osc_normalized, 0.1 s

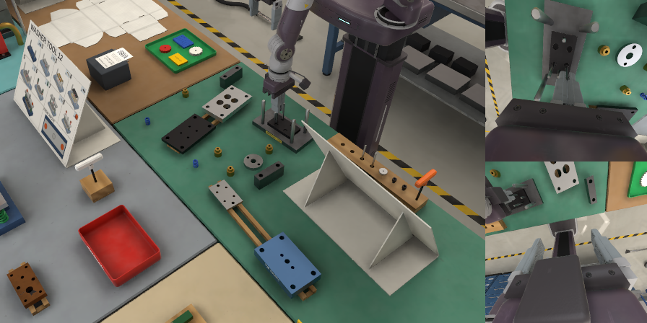R 333 -102 1152, 0 0 -100, 0 -100 0, 94. L 425 80 955, 0 1 -100, 99 11 0, 5. Base. Camera 1239 919 1974, -42 -53 -74, -78 62 0

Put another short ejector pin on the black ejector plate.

[0.000, 0.000, 0.000, 0.000, 0.000, 0.000, -1.00, 0.002, 0.003, -0.009, 0.000, 0.000, 0.000, 1.00, 0.000, 0.000, 0.000]
